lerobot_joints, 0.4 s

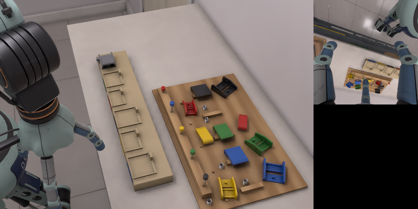R joints 46 -4 119 6 60 -139, 243 -245 247, 0 0 -100, 0 100 0, 142, tips 0 -82 147, 71 41 147, -71 41 147. Torso joints 280. Base. Camera 379 -624 794, 7 68 -73, 99 -10 0
{"j1.pos": 46.2, "j2.pos": -4.4, "j3.pos": 119.1, "j4.pos": 6.3, "j5.pos": 60.1, "j6.pos": -139.0, "grip.pos": 100, "thumb_x.pos": 0.0, "thumb_y.pos": -81.8, "thumb_z.pos": 146.7, "index_x.pos": 70.7, "index_y.pos": 40.7, "index_z.pos": 146.7, "middle_x.pos": -70.7, "middle_y.pos": 40.7, "middle_z.pos": 146.7, "t1.pos": 280.0, "forward.pos": 0.0, "left.pos": 0.0, "turn_left.pos": 0.0}

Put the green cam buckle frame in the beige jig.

{"j1.pos": 46.1, "j2.pos": -4.4, "j3.pos": 119.1, "j4.pos": 6.3, "j5.pos": 60.1, "j6.pos": -139.0, "grip.pos": 100, "thumb_x.pos": 0.0, "thumb_y.pos": -81.8, "thumb_z.pos": 146.7, "index_x.pos": 70.7, "index_y.pos": 40.7, "index_z.pos": 146.8, "middle_x.pos": -70.7, "middle_y.pos": 40.7, "middle_z.pos": 146.8, "t1.pos": 280.0, "forward.pos": 5.4, "left.pos": -14.8, "turn_left.pos": 1.2}
